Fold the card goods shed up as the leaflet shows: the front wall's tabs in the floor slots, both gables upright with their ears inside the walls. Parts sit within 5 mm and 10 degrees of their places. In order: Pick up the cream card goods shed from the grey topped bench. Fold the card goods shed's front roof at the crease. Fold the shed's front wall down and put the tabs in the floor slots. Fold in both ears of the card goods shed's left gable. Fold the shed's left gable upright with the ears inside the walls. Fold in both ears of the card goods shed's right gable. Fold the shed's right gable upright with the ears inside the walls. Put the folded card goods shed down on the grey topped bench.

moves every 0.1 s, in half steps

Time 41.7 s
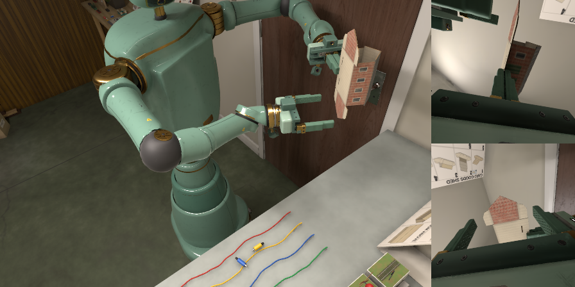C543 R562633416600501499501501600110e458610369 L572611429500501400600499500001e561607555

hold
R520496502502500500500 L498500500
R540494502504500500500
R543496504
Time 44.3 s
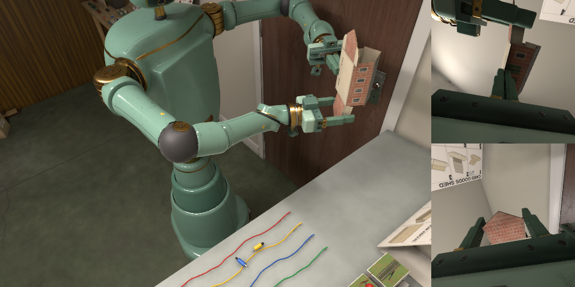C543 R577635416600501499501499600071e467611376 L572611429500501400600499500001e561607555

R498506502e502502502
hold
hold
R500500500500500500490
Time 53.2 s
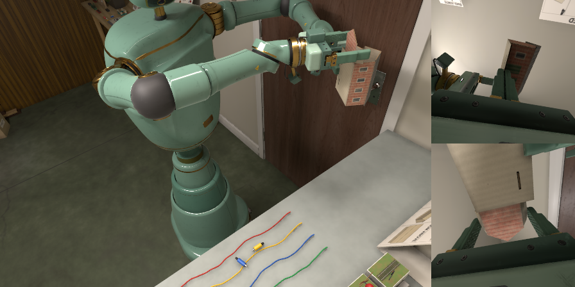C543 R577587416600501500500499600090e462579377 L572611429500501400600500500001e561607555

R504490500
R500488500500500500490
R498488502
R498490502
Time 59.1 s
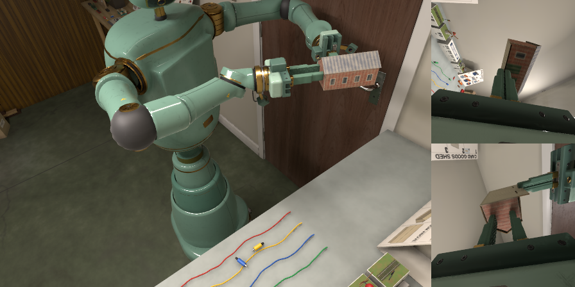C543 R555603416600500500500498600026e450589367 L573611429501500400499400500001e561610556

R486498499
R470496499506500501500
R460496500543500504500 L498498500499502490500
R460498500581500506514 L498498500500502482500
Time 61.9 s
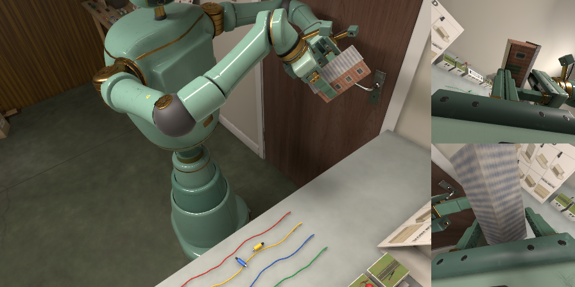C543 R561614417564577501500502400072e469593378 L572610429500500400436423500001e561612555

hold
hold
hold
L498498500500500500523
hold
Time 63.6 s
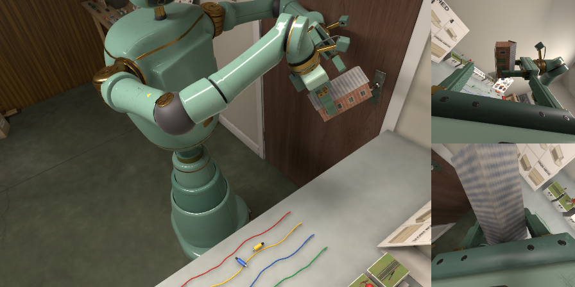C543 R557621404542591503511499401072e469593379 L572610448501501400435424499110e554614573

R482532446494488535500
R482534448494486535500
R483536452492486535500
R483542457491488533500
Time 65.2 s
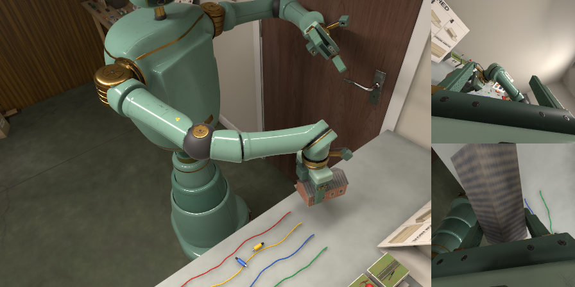C543 R548691390499600500528501404072e477623389 L572610448501501400435424499110e554614573

R497604512
R497604510
R497588508
R499556506
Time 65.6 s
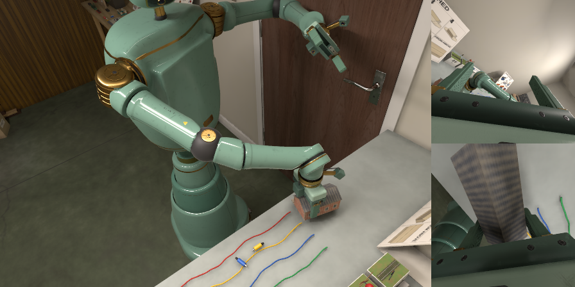C543 R548711392499600501528501404072e479633396 L572611448501501400435424499110e554614573

R500528504
hold
hold
hold
hold
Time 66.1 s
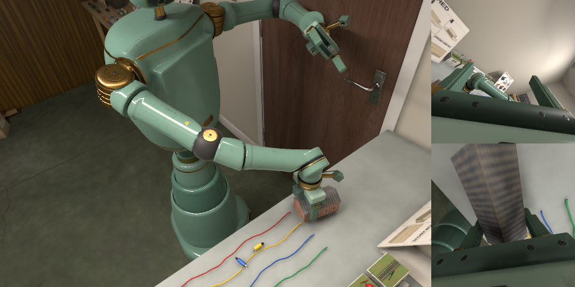C543 R548713392500600500528500404072e480635398 L572610448501501400435424499110e554614573

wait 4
R500500500
R500506500
R500510500
R498510500
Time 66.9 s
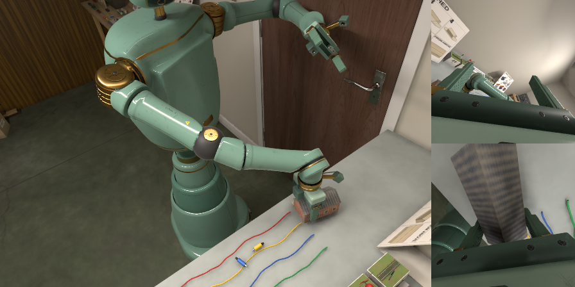C543 R548714392500600500528500404072e480636400 L572610448501501400435424499110e554614573

R498510502
R500510500
R500498500
hold
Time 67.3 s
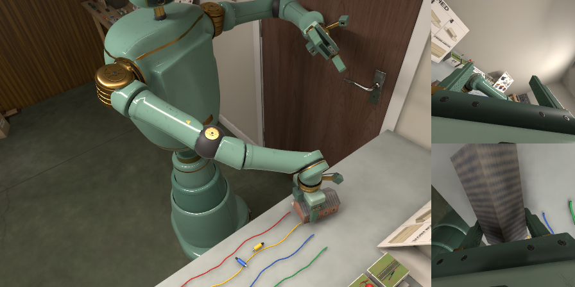C543 R548716393500600501528501404072e480636401 L572610448501501400435424499110e554614573

hold
hold
hold
hold
R500500500500500500524
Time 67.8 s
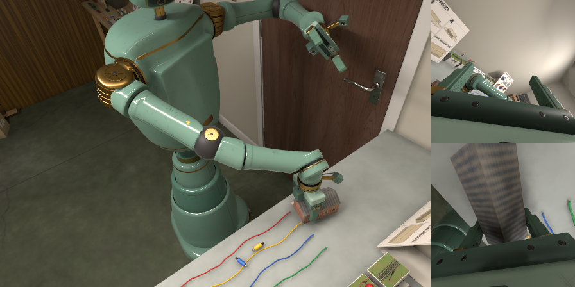C543 R548716392500600500528500404072e480636400 L572610448501501400435424499110e554614573

hold
hold
hold
hold
R498480500
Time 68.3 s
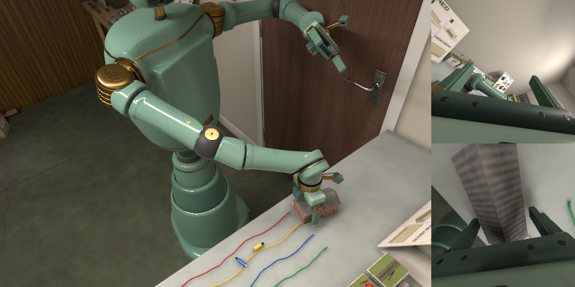C543 R548716392500600500528500404096e480636401 L572610448501501400435424499110e554614573

R498456500500498500514
R498428500
R498408502
R498400502
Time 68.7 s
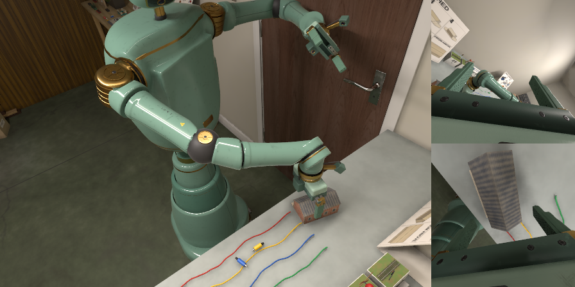C543 R548702392500600500529500404110e477631392 L572610448501501400435424499110e554614573

R498406502
R498438500
R500476500
hold
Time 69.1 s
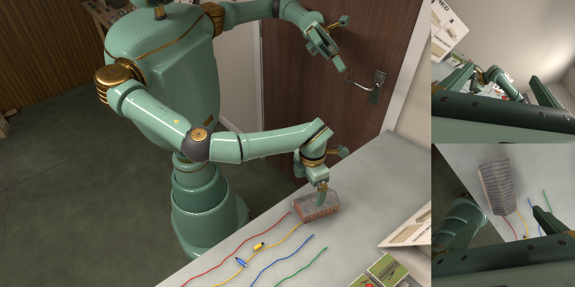C543 R548688392500600500529500404110e476625388 L572610448501501400435424499110e554614573

hold
R498498500
R498498500
hold
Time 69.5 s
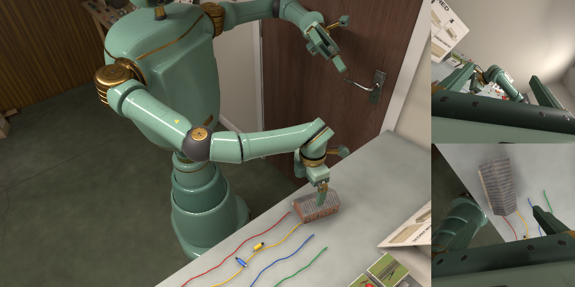C543 R548688392500600500529500404110e476625388 L572610448501501400435424499110e554614573

hold
hold
hold
hold
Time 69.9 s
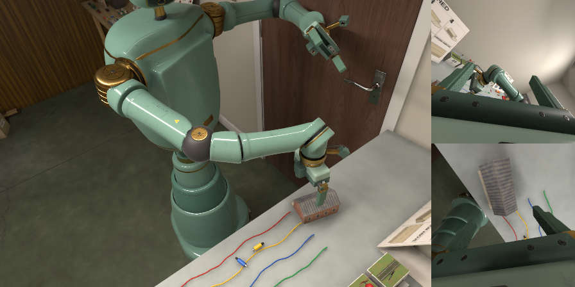C543 R548688392500600500529500404110e476625388 L572610448501501400435424499110e554614573

hold
hold
hold
hold
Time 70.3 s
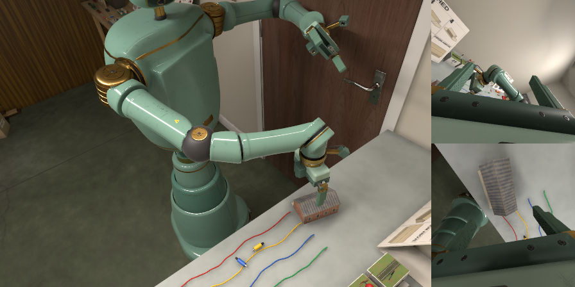C543 R548688392500600500529500404110e476625388 L572610448501501400435424499110e554614573

done
